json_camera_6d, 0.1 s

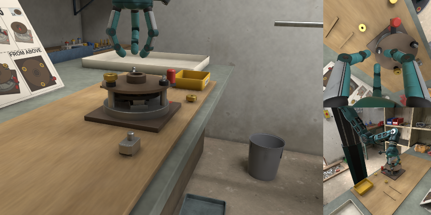R -68 -139 649, -3 94 34, 0 34 -94, 38, tips 0 -27 153, 24 14 153, -24 14 153. Base. Camera 237, 2 -94 -34
{"arm": {"position": [-0.068, -0.139, 0.649], "rotation": [1.000, 0.027, 0.006, -0.004, 0.338, -0.941], "gripper": 0.038, "thumb": [0.000, -0.027, 0.153], "index": [0.024, 0.014, 0.153], "middle": [-0.024, 0.014, 0.153]}, "base": [0.000, 0.000, 0.000]}

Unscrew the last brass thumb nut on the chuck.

{"arm": {"position": [-0.083, -0.124, 0.603], "rotation": [0.990, 0.064, -0.128, -0.142, 0.327, -0.934], "gripper": 0.038, "thumb": [0.000, -0.027, 0.153], "index": [0.024, 0.013, 0.153], "middle": [-0.025, 0.014, 0.153]}, "base": [0.000, 0.000, 0.000]}
